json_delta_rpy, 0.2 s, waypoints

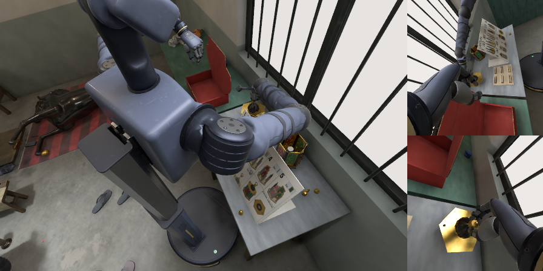R 623 31 932, 0 0 -100, 81 59 0, 16, tips 15 29 124, 24 60 126, 6 60 125, -10 40 60, -21 40 54. L 471 296 1187, 0 -7 -100, -1 100 -7, 7, tips 16 -31 125, 16 -62 126, 7 -44 74, -10 -40 66, -21 -39 60. Base. Camera -105 -387 1733, 37 48 -79, 67 -73 -14

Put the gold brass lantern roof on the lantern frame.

{"right": {"position": {"x": -8.5, "y": -17.7, "z": 53.8}, "rotation": {"roll": 0.0, "pitch": 0.0, "yaw": -14.2}, "grip": 0.01, "thumb": {"thumb_x": 3.0, "thumb_y": 20.9, "thumb_z": -6.0}, "index": {"index_x": -2.3, "index_y": -11.2, "index_z": -3.9}, "middle": {"middle_x": -0.2, "middle_y": -8.1, "middle_z": -3.7}, "ring": {"ring_x": 0.0, "ring_y": 0.5, "ring_z": -2.7}, "little": {"little_x": 0.2, "little_y": 0.2, "little_z": -1.6}}, "left": {"position": {"x": -0.9, "y": -0.1, "z": 0.3}, "rotation": {"roll": 0.0, "pitch": -0.1, "yaw": 0.0}, "thumb": {"thumb_x": 0.1, "thumb_y": 1.0, "thumb_z": 0.1}, "index": {"index_x": 0.7, "index_y": -0.8, "index_z": 0.0}, "middle": {"middle_x": 0.0, "middle_y": 0.0, "middle_z": -0.8}, "ring": {"ring_x": -0.1, "ring_y": 0.0, "ring_z": -0.4}, "little": {"little_x": 0.6, "little_y": -0.1, "little_z": -0.6}}}
